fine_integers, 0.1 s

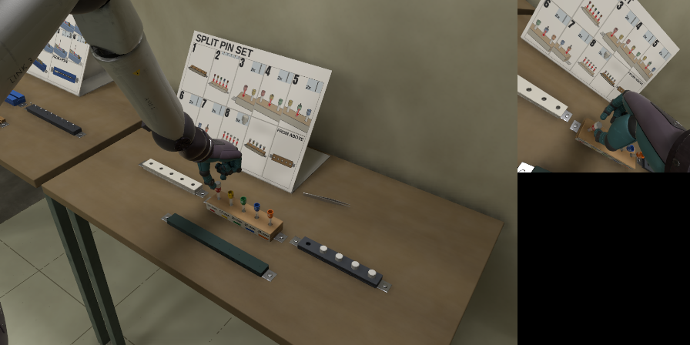R 621 248 79, 6 1 -100, 96 26 6, 10, tips 15 29 124, 16 64 124, 6 44 73, -10 40 65, -22 39 59. Base. Camera 181 -442 725, 50 62 -61, 78 -63 0
62070,24763,7942,18881,24630,733,1006,1541,2875,12366,1573,6411,12446,643,4351,7334,-979,3998,6539,-2162,3932,5902,0,0,0

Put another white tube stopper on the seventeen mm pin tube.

63318,21020,9786,18882,24633,753,566,1583,3340,12275,1616,5913,12369,641,4375,7228,-983,4030,6516,-2139,3929,5885,-19,-4,0
